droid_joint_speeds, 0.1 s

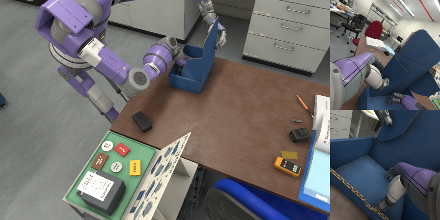R joints 79 2 -94 94 13 -83 84, 417 149 756, 2 0 -100, 98 21 2, 86, tips 15 -4 124, 21 97 126, 4 97 125, -13 97 122. L joints -42 118 12 94 61 45 95, 485 263 889, 3 -91 -42, -100 -4 1, 9, tips 15 -39 121, 21 -62 124, 4 -64 123, -12 -64 121. Torso joints 413. Base. Camera 768 -765 1771, -29 52 -80, 90 44 -4

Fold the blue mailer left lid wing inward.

[0.00, 0.00, 0.00, 0.00, 0.00, 0.00, 0.00, 0.26, 0.000, 0.000, 0.000, 0.000, 0.000, 0.000, 0.000, 0.000, 0.000, 0.000, 0.000, 0.000, -0.04, 0.04, 0.05, -0.02, 0.04, -0.02, -0.01, 1.00, -0.007, -0.030, -0.005, 0.002, 0.021, -0.005, 0.000, 0.019, -0.005, 0.000, 0.000, 0.000, 0.000, 0.000, 0.000, 0.00]
